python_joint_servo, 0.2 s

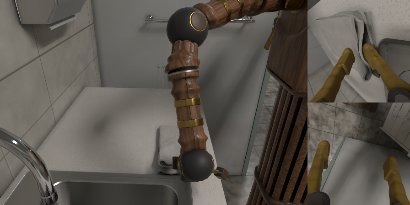R joints 117 2 58 107 110 55 -89, 362 23 256, -1 0 -100, 0 100 0, 100. L joints 104 128 -42 73 -114 79 80, -171 462 42, 74 3 -67, -67 1 -74, 18. Torso joints 645. Camera -712 521 538, 88 6 -47, 6 -100 -1
right.servo_j([2.036, 0.039, 1.009, 1.874, 1.919, 0.961, -1.551])
right.gripper.move(0.100)
left.servo_j([1.817, 2.242, -0.731, 1.271, -1.993, 1.377, 1.389])
left.gripper.move(0.018)
torso.move(0.645)

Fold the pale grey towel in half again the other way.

right.servo_j([2.034, 0.039, 1.009, 1.871, 1.919, 0.962, -1.554])
left.servo_j([1.694, 2.142, -0.716, 1.445, -1.906, 1.325, 1.297])
